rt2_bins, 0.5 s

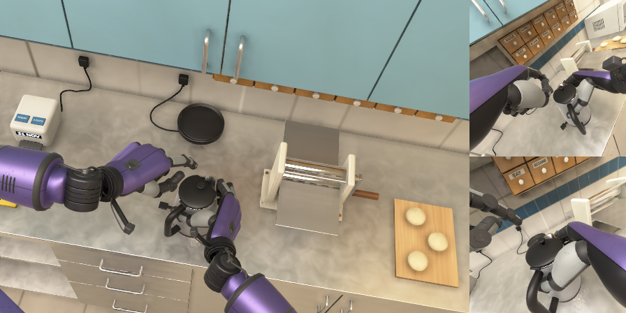R 757 -372 1050, 50 69 -53, 81 -59 0, 116, tips 23 10 217, 36 148 219, 6 156 219, -22 159 213, -48 154 192. L 698 -288 1183, 17 -21 -96, -84 47 -26, 0, tips 57 -137 165, 50 -192 212, 9 -71 112, -17 -66 103, -38 -65 96. Camera -3 -451 2565, 53 -2 -85, 14 -98 11

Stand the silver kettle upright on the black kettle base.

0 176 133 160 128 128 120 101 129 128 129 128 128 128 128 128 128 128 129 128 128 128 128 186 187 110 132 110 129 255 128 128 128 128 128 128 128 128 128 128 128 128 128 128 128
